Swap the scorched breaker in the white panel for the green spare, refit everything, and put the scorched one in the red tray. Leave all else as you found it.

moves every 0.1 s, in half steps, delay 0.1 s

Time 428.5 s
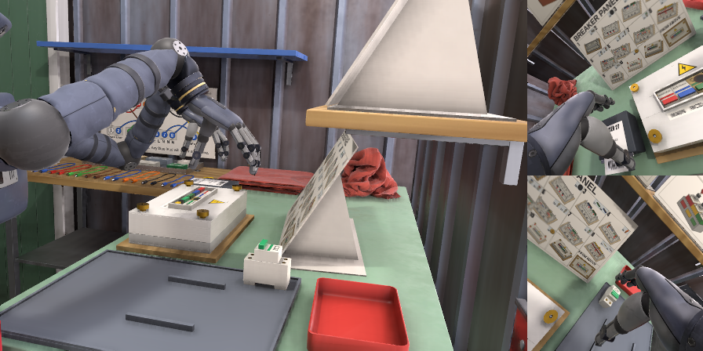C511 R485537471500600501600500494096t515488623i521606624m504606625r487607622l472604602e426518404 L462549575500600500400500505096t515512623i521394624m504394625r487393622l472396602e395559612

hold
E491499
E470498
E438496
E405495
E377493
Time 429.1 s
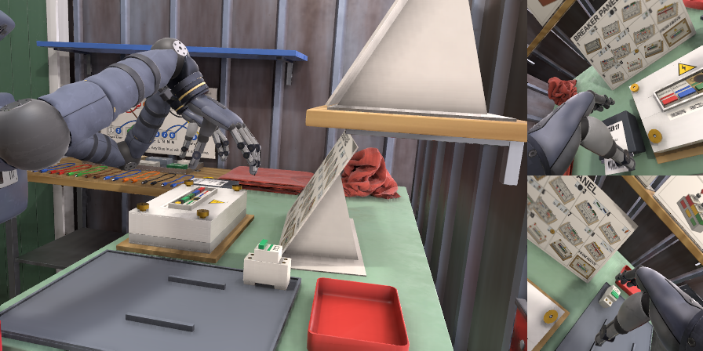C511 R485537471500600501600500494096t515488623i521606624m504606625r487607622l472604602e426518404 L462549575500600500400500505096t515512623i521394624m504394625r487393622l472396602e395559612

E359492
E353491
E360492
E380493
E410495
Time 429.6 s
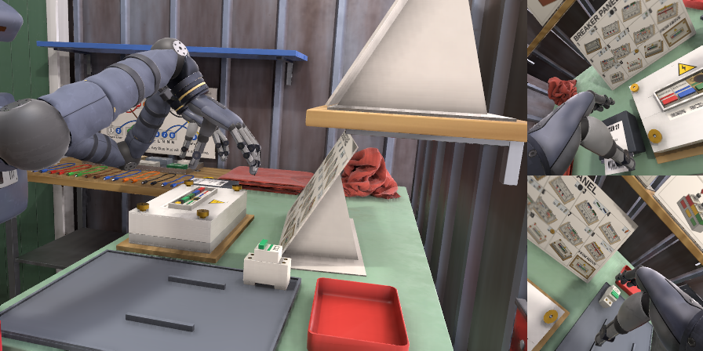C511 R485537471500600501600500494096t515488623i521606624m504606625r487607622l472604602e426518404 L462549575500600500400500505096t515512623i521394624m504394625r487393622l472396602e395559612

E445497
hold
hold
hold
hold
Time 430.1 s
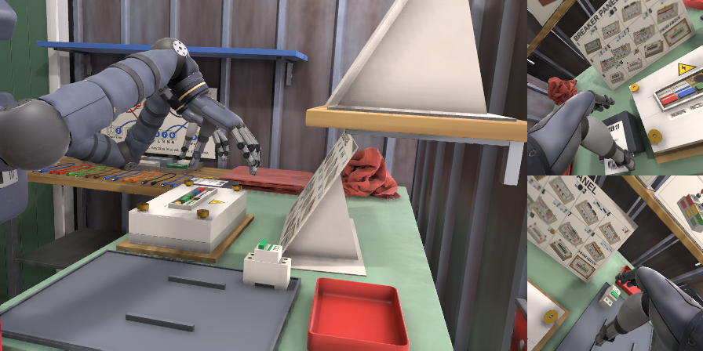C511 R485537471500600501600500495096t515488623i521606624m504606625r487607622l472604602e426518404 L462549575500600500400500505096t515512623i521394624m504394625r487393622l472396602e395559612

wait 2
R500498500 L500498500
R500490500e500490500 L500490500e500490500
R500474500e500474500 L500474500e500474500
R499458499e500460500 L499458499e500460500
R497448500e500452500 L499448499e504452499
R499444499e500450503 L499444499e506450497
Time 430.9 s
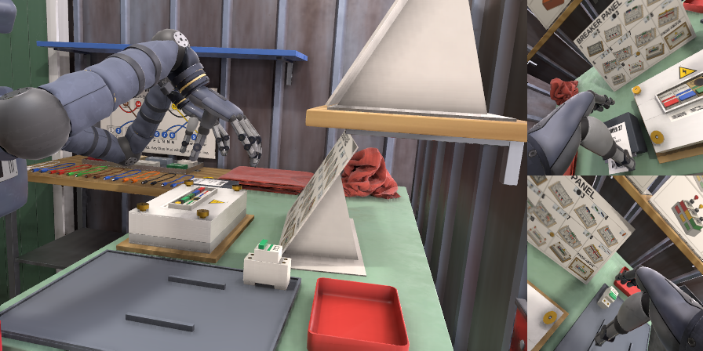C511 R485530471500600501600500495096t515488623i521606624m504606625r487607622l472604602e426511404 L462543575500600500400500505096t515512623i521394624m504394625r487393622l472396602e396551612

R500448500e500452503 L500448500e503452500
R500458500e500456500 L500458500e499458501
R500470500e500464497 L500470500e493464501
R500484500e500478497 L500484500e491478503
hold
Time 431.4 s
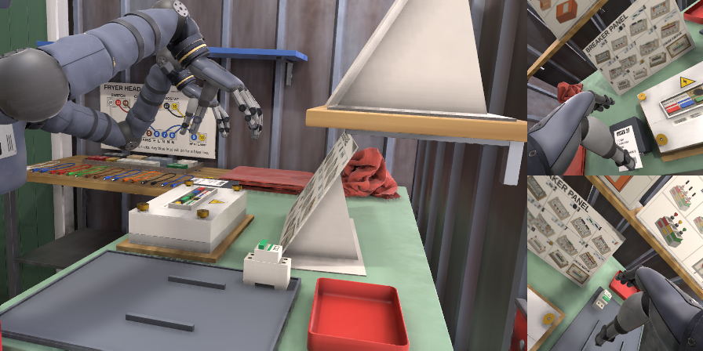C511 R485519471500600501600500494096t515488623i521606624m504606625r487607622l472604602e426500404 L462531575500600500400500505096t515512623i521394624m504394625r487393622l472396602e395541612

hold
hold
hold
hold
B500500496
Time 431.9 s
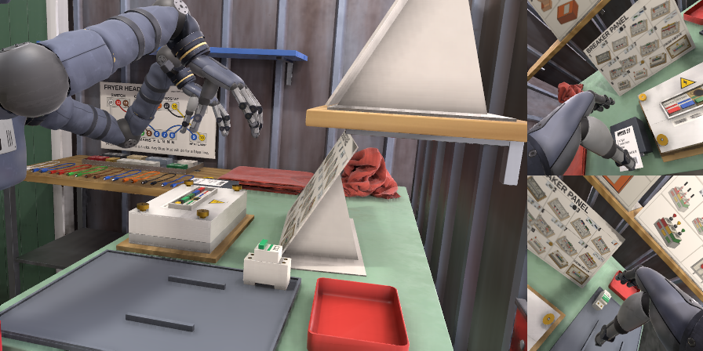C511 R485519471500600501600500494096t515488623i521606624m504606625r487607622l472604602e426501404 L462531575500600500400500505096t515512623i521394624m504394625r487393622l472396602e395541612

B500500487
B501500475
R500500494 L501498496 B501500464
B501500455
B501500446
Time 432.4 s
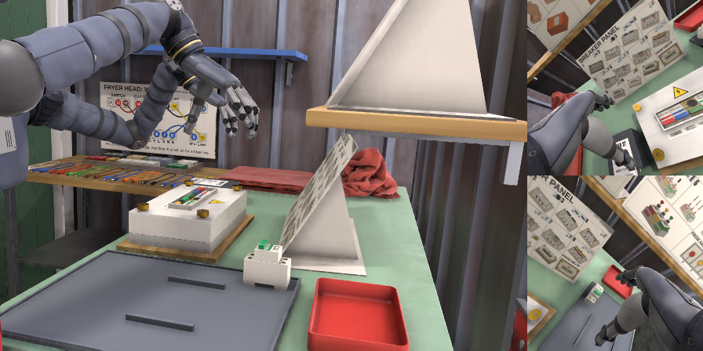C511 R483519456500600500599500485096t515488623i521606624m504606625r487607622l472604602e417501396 L470531562500600500401500515096t515512623i521394624m504394625r487393622l472396602e408541605

R498498499 B502500438
L500500497 B502500431
R500500497 B502500426
B502500422
B502500420
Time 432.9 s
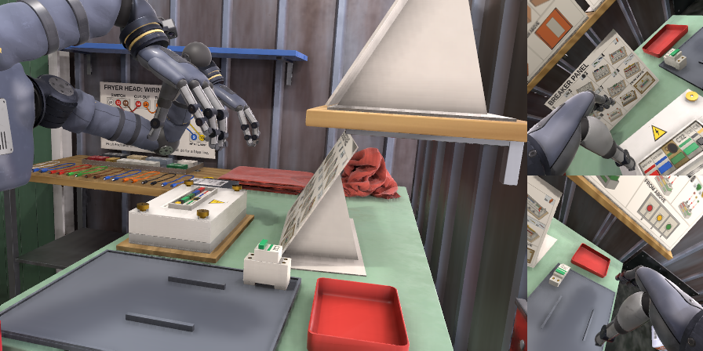C511 R470519419500600501592500460096t515488623i521606624m504606625r487607622l472604602e392501377 L485532524500600500408500540096t515512623i521394624m504394625r487393622l472396602e436541583

R498498499 L498498499 B502500419
B502500419
B502500422
B502500426
B502500432
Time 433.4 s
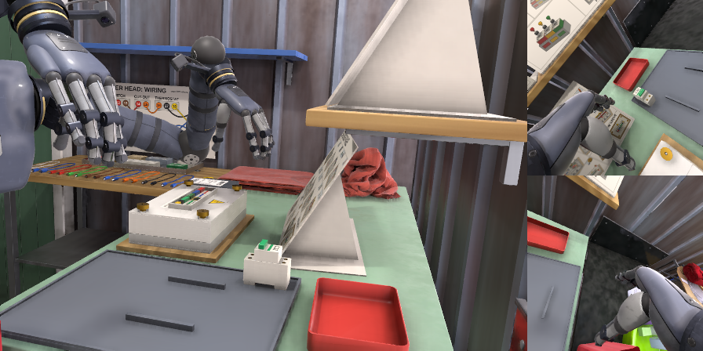C511 R445519383500600501576500435096t515488623i521606624m504606625r487607622l472604602e358501366 L490531479500600500424500565096t515512623i521394624m504394625r487393622l472396602e460541549

B502500438
R500500502 B501500446
L500500502 B501500455
L500500504 B501500466
R502500502 B501500476
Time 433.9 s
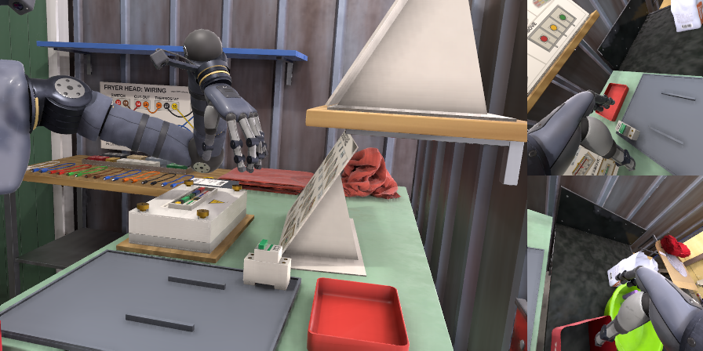C511 R424519364500600501563500422096t515488623i521606624m504606625r487607622l472604602e335501363 L486531451500600500437500578096t515512623i521394624m504394625r487393622l472396602e470541525

R504500504 L502500504 B500500487
L502500504 B496500497
B486500504
B471500508
B457499512
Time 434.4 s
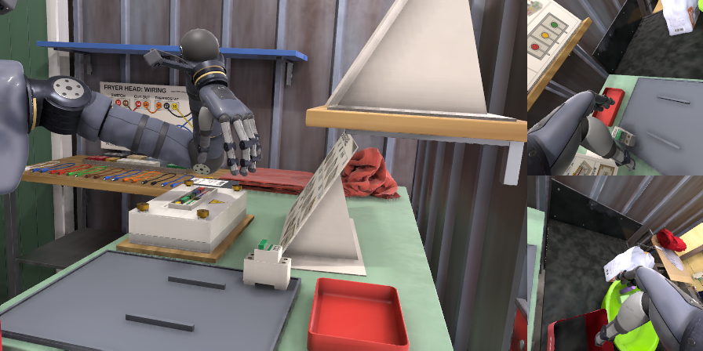C511 R420520367500600501562501421096t515488623i521606624m504606625r487607622l472604602e330501368 L483532453500600500438499579096t515512623i521394624m504394625r487393622l472396602e466541528

R492492510 B447499514
B442499514
B441499513
B446499513
B454499510
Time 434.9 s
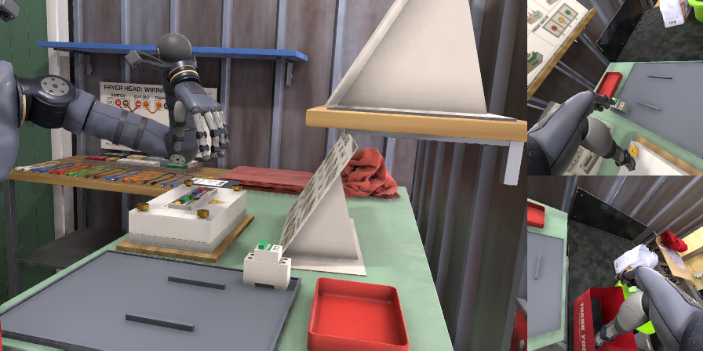C511 R407519395500600500566500425096t515488623i521606624m504606625r487607622l472604602e318500391 L465531484500600500434500575096t515512623i521394624m504394625r487393622l472396602e446541558

B467500506
B482500503
B496500504
B503500512
B506500524
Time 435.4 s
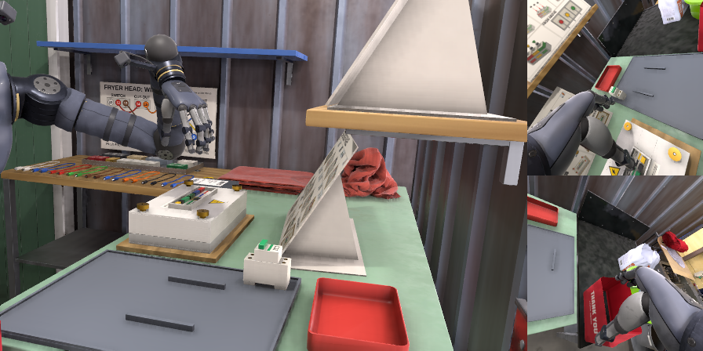C511 R404519403500600501567500426096t515488623i521606624m504606625r487607622l472604602e315500397 L460531494500600500432500574096t515512623i521394624m504394625r487393622l472396602e439541567

R502498504 L502500504 B508500537
R502496508 L500498508 B511500548
B513500558
L502502500 B515501566
B516501572
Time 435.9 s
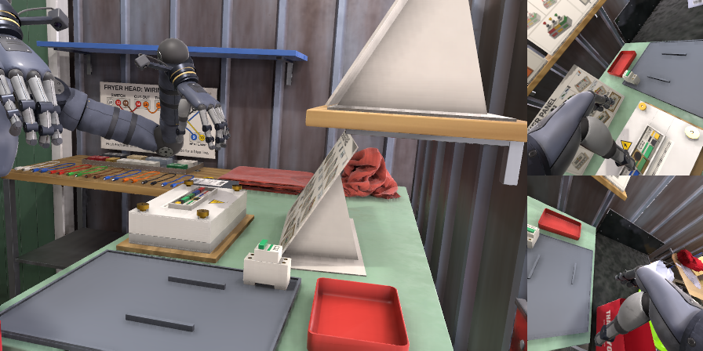C511 R428519419500600501580500440096t515488623i521606624m504606625r487607622l472604602e343500397 L467531518500600500420500560096t515512623i521394624m504394625r487393622l472396602e433541586

B517501576
R499498504 L499498504 B518501578
B518501580
B518501580
B517501577
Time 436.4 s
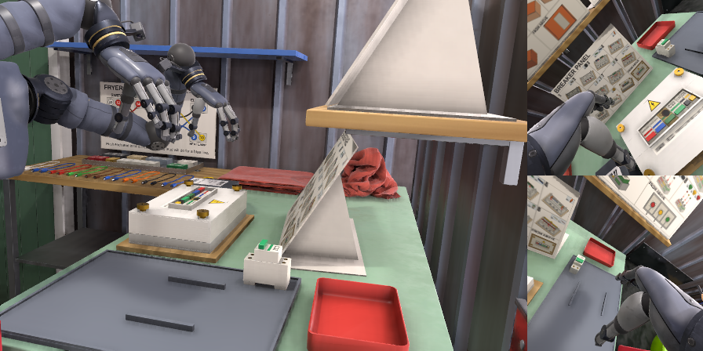C511 R460519451500600501594500465096t515488623i521606624m504606625r487607622l472604602e384500405 L469531557500600500406500535096t515512623i521394624m504394625r487393622l472396602e416541613

B516501572
B514501565
B513501557
B511501547
L500500497 B508500535
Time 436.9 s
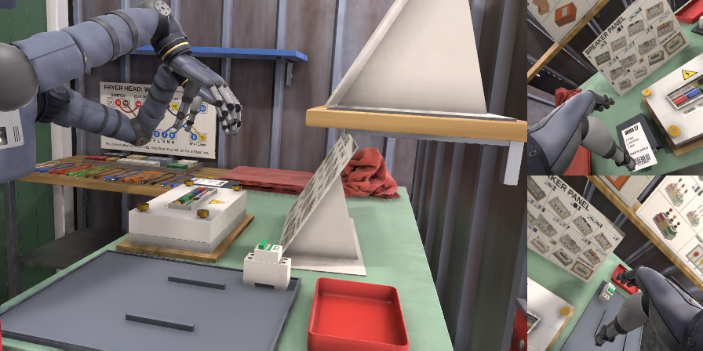C511 R478519482500600500599500487096t515488623i521606624m504606625r487607622l472604602e414500420 L462531588500600500401500513096t515512623i521394624m504394625r487393622l472396602e398541630

R498500496 B505500523
L498498496 B503500511
R497498494 L500498494
hold
hold
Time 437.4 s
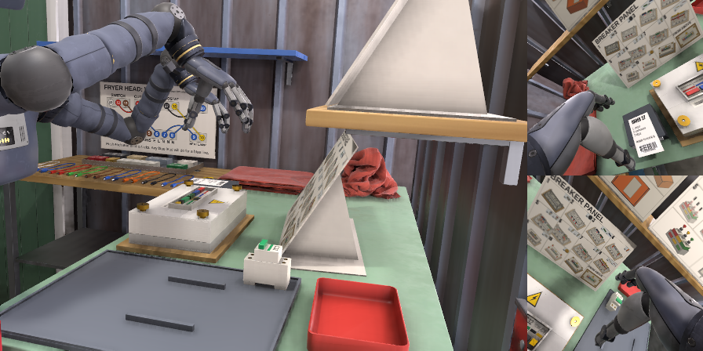C511 R480519488500600501600500491096t515488623i521606624m504606625r487607622l472604602e419500423 L460531593500600500400500508096t515512623i521394624m504394625r487393622l472396602e395541632

hold
hold
E512501
E538503
E573506
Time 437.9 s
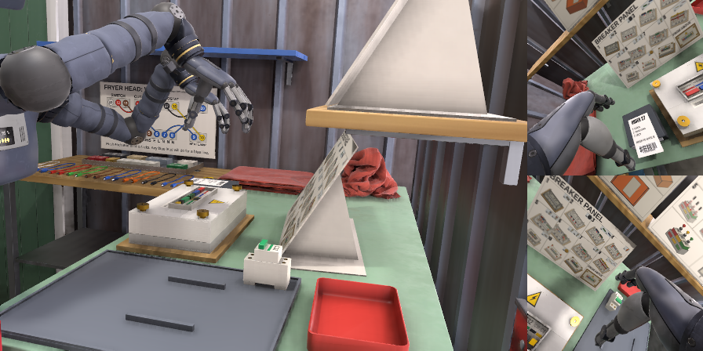C511 R480519488500600501600500491096t515488623i521606624m504606625r487607622l472604602e419500423 L460531593500600500400500509096t515512623i521394624m504394625r487393622l472396602e395541632

E603509
E620510
E619510
E600508
E567506
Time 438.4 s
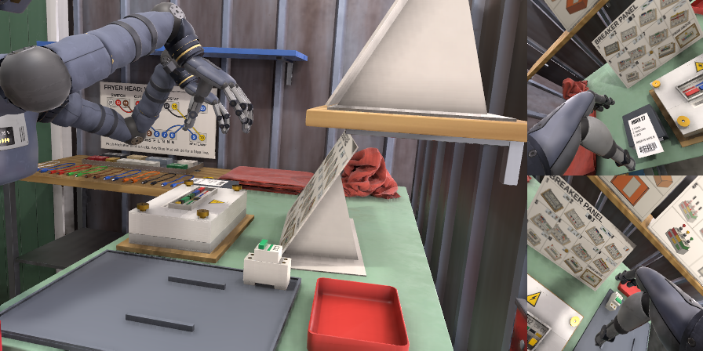C511 R480519488500600501600500491096t515488623i521606624m504606625r487607622l472604602e419500423 L460531593500600500400500509096t515512623i521394624m504394625r487393622l472396602e395541632

hold
hold
hold
hold
hold
hold
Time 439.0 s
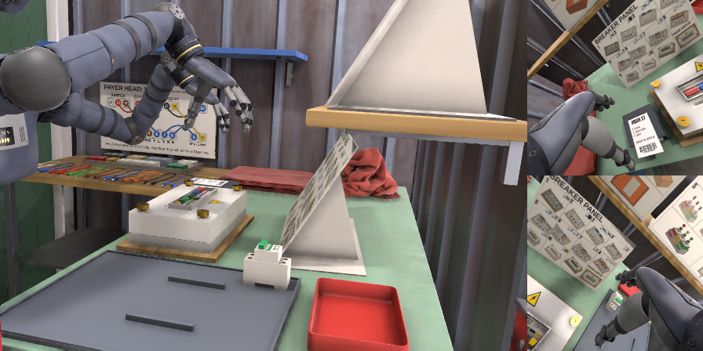C511 R480519488500600501600500491096t515488623i521606624m504606625r487607622l472604602e419500423 L460531593500600500400500509096t515512623i521394624m504394625r487393622l472396602e395541632

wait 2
Li501500500m501500500r500516501l500505502
Li502500500r500543492l502529507
Lm502500500r502562465l506558491
Li502500500r503549448l507559463
Ll505534455
Lr501504479l501507468
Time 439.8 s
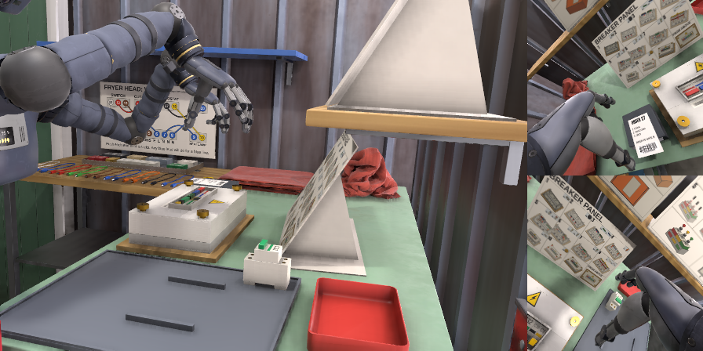C511 R480519488500600501600500491096t515488623i521606624m504606625r487607622l472604602e419500423 L460531593500600500400500509096t515512623i523395624m506394625r490460580l479460583e395541632

Ll500499489
Lr500499495l501500495
Ll500500497
Ri501500500m501500500r500484501l500495502 Lr500500498l500500498
Ri502500500r500456492l502471507 Ll500500499
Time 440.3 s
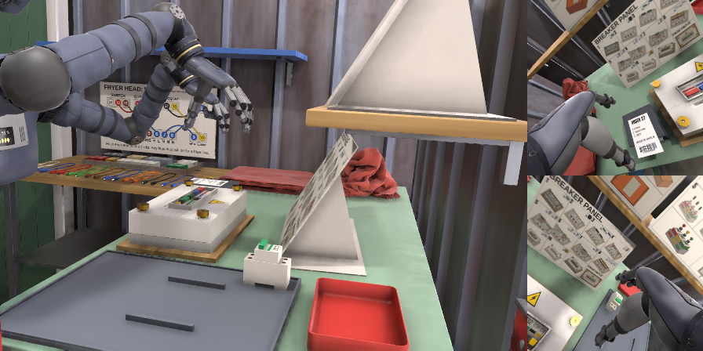C511 R480519488500600501600500491096t515488623i521606624m504606625r487606622l472604602e419500423 L460531593500600500400500509096t515512623i524395624m506394625r490460566l479461560e395541632

Rm502500500r502438465l506442491
Ri502500500r503452448l507441463
Rr503478457l505466455
Rl501493468
Rr500500495l500501489
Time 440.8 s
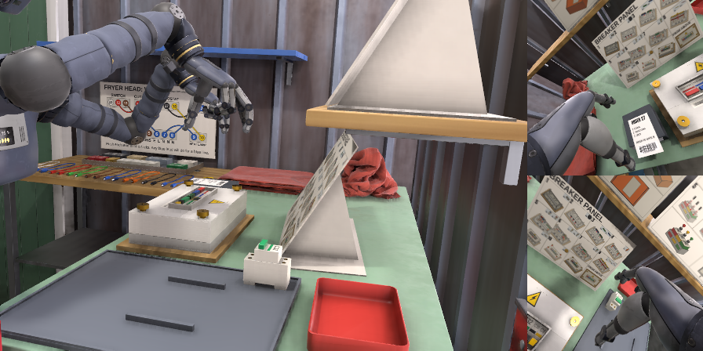C511 R480519488500600501600500491096t515488623i524605624m506606625r490540572l479538568e419500423 L460531593500600500400500509096t515512623i524395624m506394625r490460566l479461560e395541632

Rr500500496l501500495
R492504502l500500497
R482510505r500500498l500500498
R466522508r500500499l500500499
R453530511
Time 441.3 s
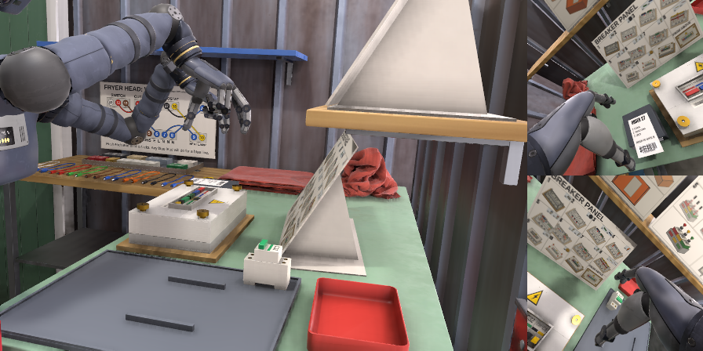C511 R477521489500600501600500491096t515488623i524605624m506606625r490540567l479539560e419502422 L460531593500600500400500509096t515512623i524395624m506394625r490460566l479461560e395541632

R445534511
R445534513
R455530511
R470520508
R484510503
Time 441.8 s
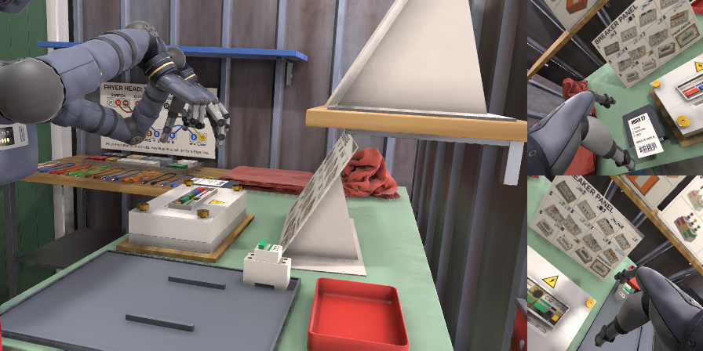C511 R464529491500600501600500491096t515488623i524605624m506606625r490540566l479539560e418505419 L460531593500600500400500509096t515512623i524395624m506394625r490460566l479461560e395541632

hold
hold
hold
hold
R498500502502500502500
R494502506506500504500
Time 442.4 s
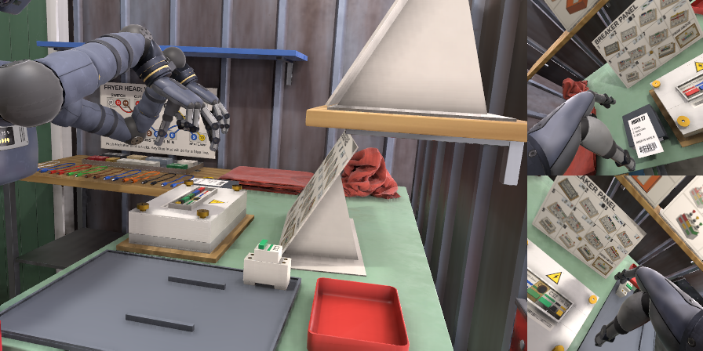C511 R463530492499600501600501491096t515488623i524605624m506606625r490540566l479539560e418506419 L460531593500600500400500509096t515512623i524395624m506394625r490460566l479461560e395541632

R493506512510502505500e498500494
R489508517514504507500e498496496
R483508521521504513500e496494492
R477510525525506517500e493496486
R474510528529510520500e493496488
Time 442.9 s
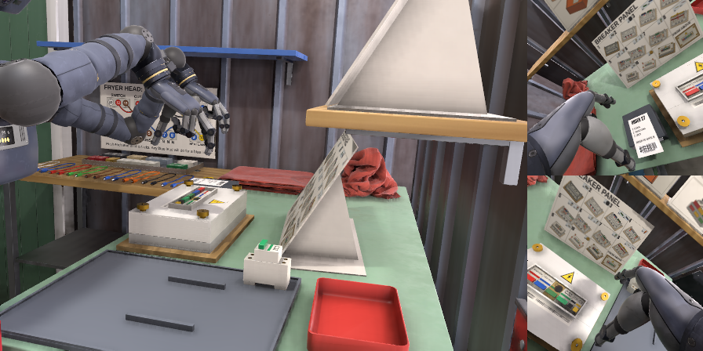C511 R459532497490598517599512489096t515488623i524605624m506606625r490540566l479539560e417505417 L460531593500600500400500509096t515512623i524395624m506394625r490460566l479461560e395541632

R468508532533512524500e491494485
R464504538538514528500e491494485
R460500540542518534500e489490483
R456494543547524541500e489492483
R454486543549530547500e487492481
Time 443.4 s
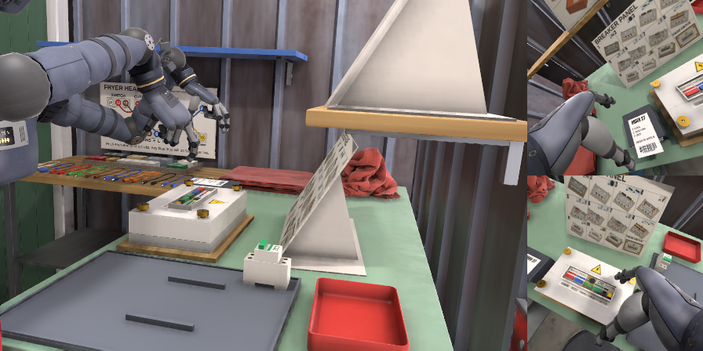C511 R448532509470580552588544484096t515488623i524605624m506606625r490540566l479539560e415503413 L460531593500600500400500509096t515512623i524395624m506394625r490460566l479461560e395541632

R456476543549534553500e487492481
R458466541550538559500e485490479
R462456538550542565500e485492479
R470448534550546573500e483492477
R482438527551550579500e480490475
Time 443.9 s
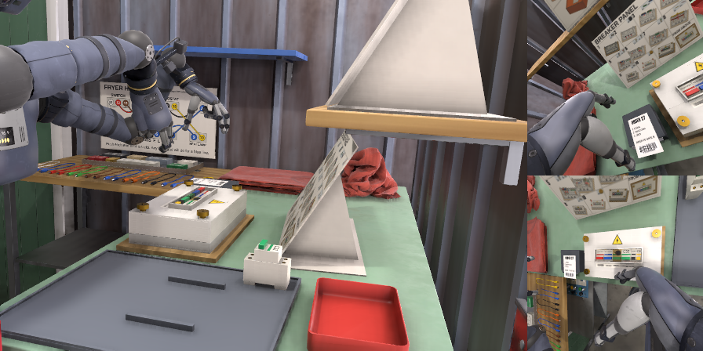C511 R437518522469520593535593492096t515488623i524605624m506606625r490540566l479539560e411500408 L460531593500600500400500509096t515512623i524395624m506394625r490460566l479461560e395541632

R495432520549552587500e481490477
R509428512548554593500e481492477
R524428503548556597500e478494475
R538432494548556603500e479492477
R545436489548554607500e483494483
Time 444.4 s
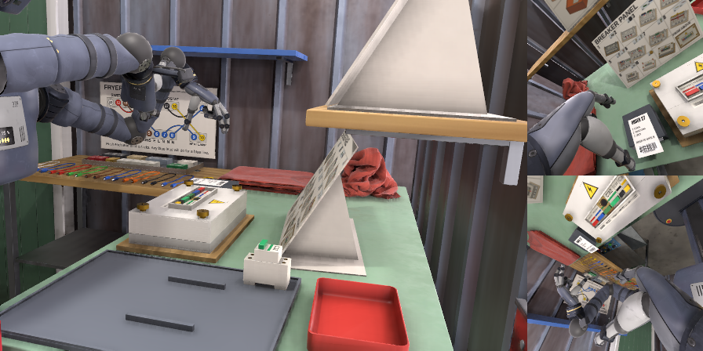C511 R443500524518475595462588530096t515488623i524605624m506606625r490540566l479539560e405498402 L460531593500600500400500509096t515512623i524395624m506394625r490460566l479461560e395541632

R549444487548552607500e485496485
R549458489549548609500e489496491
R548474493549546609500e494494494
R544494495544546608500
R536514496538544604500
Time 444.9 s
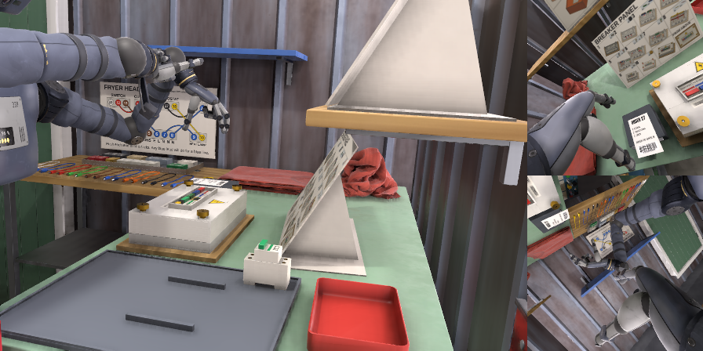C511 R458491520577493564437505577096t515488623i524605624m506606625r490540566l479539560e403495400 L460531593500600500400500509096t515512623i524395624m506394625r490460566l479461560e395541632

R528534494534544600500
R519550491530544596500
R511566487526544595500
R501576482521544589500
R489582479515544583500
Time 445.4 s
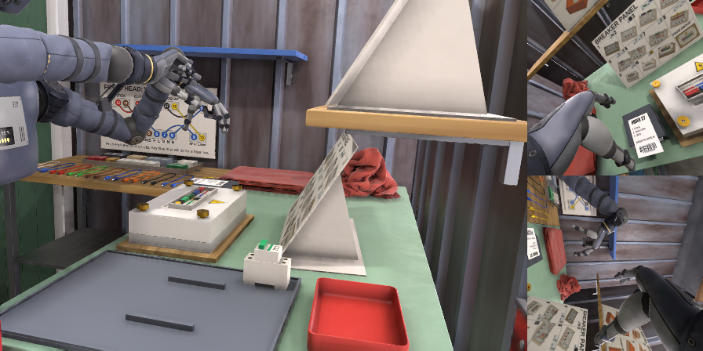C511 R463508516576554536496449586096t515488623i524605624m506606625r490540566l479539560e404493402 L460531593500600500400500509096t515512623i524395624m506394625r490460566l479461560e395541632

R478582475511544578500
R470580472506544572500
R464578470502542566500
R458572468498540560500e500482508
R456564469495536552500e500482508
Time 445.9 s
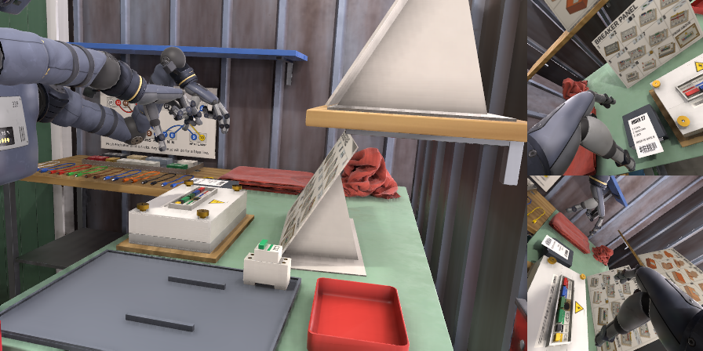C511 R454531508538591516559463572096t515488623i524605624m506606625r490540566l479539560e405492403 L460531593500600500400500509096t515512623i524395624m506394625r490460566l479461560e395541632

R456554469493534545500e502490508
R456546471492530539500
R460538474492524533500
R467530478492520527500
R473524482491518521500
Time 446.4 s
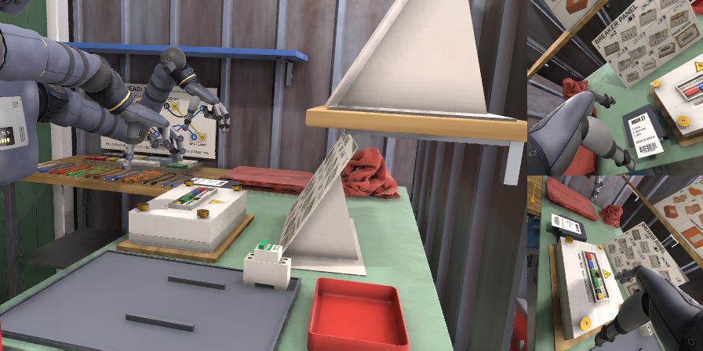C511 R442543500508600504583492555096t515488623i524605624m506606625r490540566l479539560e405491404 L460531593500600500400500509096t515512623i524395624m506394625r490460566l479461560e395541632

R479516485493512516500
R485510491497508510500
hold
R498500498
hold
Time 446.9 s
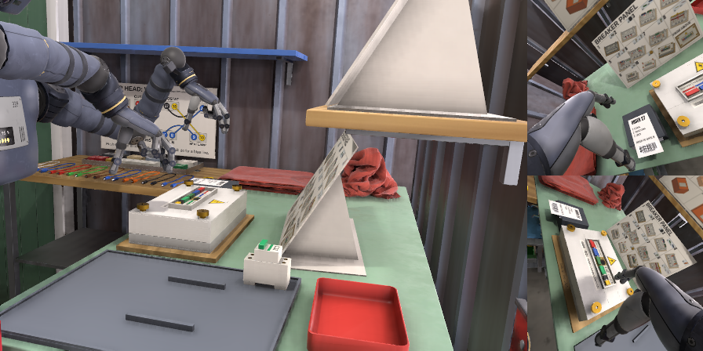C511 R438546498500600500587500549096t515488623i524605624m506606625r490540566l479539560e406490405 L460531593500600500400500509096t515512623i524395624m506394625r490460566l479461560e395541632

hold
L498500500500502500500t500499500i500501500m500501500
L495504490500514500500t500497501i500503501m500502500r500499499e490492509
L493512476500532500500t500490503i500508502m500505501r500499498l500500498e477486519
L487522457500558500500t500494501i500506501m500505500r500499500l500500499e473482522
R500500500 L482530441500580500500t500495500i500505500m500508500r500500501e486502507
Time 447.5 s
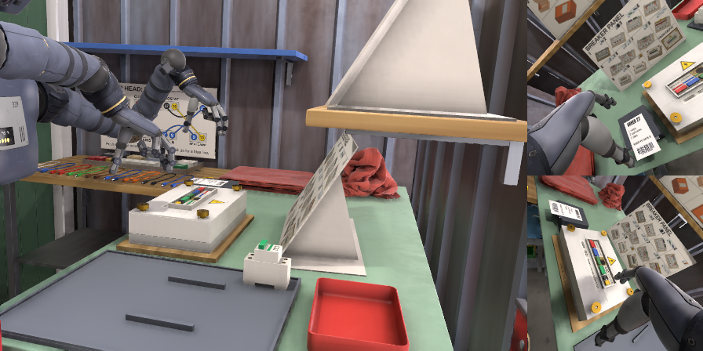C511 R438546498500600500587500549096t515488623i524605624m506606625r490540566l479539560e406490405 L459534588500600500405500532090t515505625i524402626m506398626r490459565l479461559e391538635

L480536429498594500500t500498499i500503499m500510499l500500501
L480538425498600500500t500494500i500507500m500507500
L480536427498598500500t500492500i500504500m500502500
L482532433498590500500t500484501i499507501m500506500r500500498l500500498
L485526449500568500500t500498500i500502500m500504500r500500499l501500500
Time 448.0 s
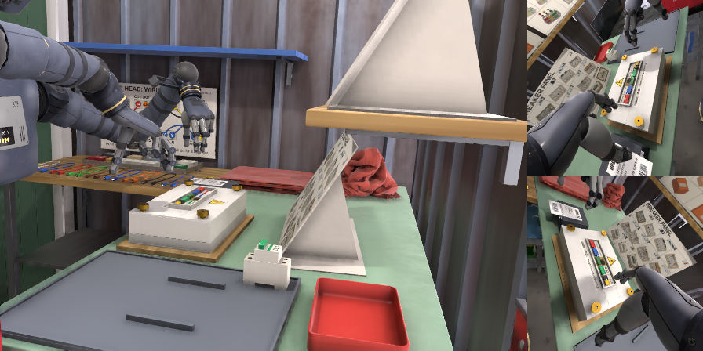C511 R438546498500600500587500549096t515488623i524605624m506606625r490540566l479539560e406490405 L454544569500600500462500593072t515495625i524409626m506407625r490460566l478461559e399545628

L490516467500546500500t500497500i500503500m500505500e525506478
L495508482498524500500t500499499i500502499m500505500r500500501l500500501e510498493
Lt500498500i500503500e502498500
Lt500498500i500504500
Lt501485499i500508500m500507499r500500499l500500499
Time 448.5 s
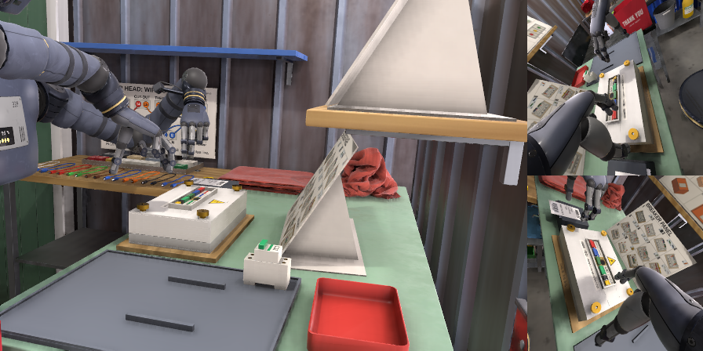C511 R438546498500600500587500549096t515488623i524605624m506606625r490540566l479539560e406490405 L452546564500600500484500599062t515491625i523414626m506415625r490460566l478461560e402546625

R500500498500502500500t500503501i500498501m500497500 L500500500500502500500t500498500i500503500m500502500r499500500l501500500
R500504498500514500500t500506502i500495502r500501499l500500499 L500504500500514500500t500495500i500503500m500504500r500500499
R500510500500532500500t500503501i500494501m500497500r500501500 L500508500500530500500t499503500m500500501r500500501e512490495
R500518502500556500500t500505501m500495500 L500518500500556500500t500501500i500502500m500501500e518470499
R502524502500578500500t500509500i500494499m500491500 L502524502500580500500t500499500i500504500m500503500e526454498
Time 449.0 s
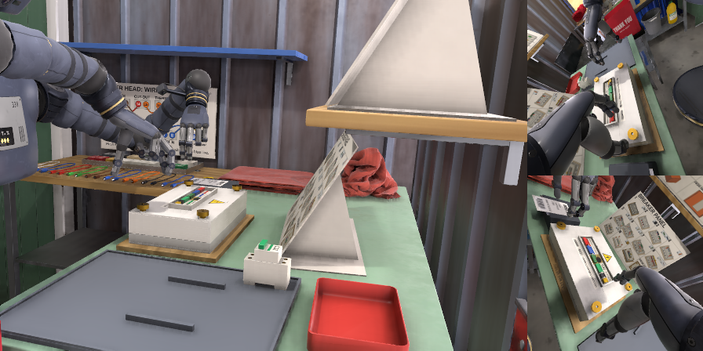C511 R438548497500600500596500528093t515492624i524599626m506602625r490541566l479539559e408489410 L452548564500600500506500600052t515486624i523419626m506419625r490460566l479461559e404543624

R502530502500594500500t500511500i500490500m500488500 L502530504500594500500t500496500i500502500m500502500r500500499e537444490
R502532500500602500500t500510500i500489500m500488500l500500501 L502530502500598500500t501486498i500506499m500507499r500500497l500499498e543442481
R502532500498604502500t500510500i500488500m500488500 L502530500500600500500t500499500i500502500m500502500r499500500l500499500e544442473
R502532500498602502500t500511500i500489500m500488500 L502530500500600500500t500490498i500507499m500506499r500500499l500500499e544442467
R500536500498592500500t500510500i500489500m500488500e523500587 L502534500500594500500t499501501i500502501m500502501r500500502l500500501e538440470
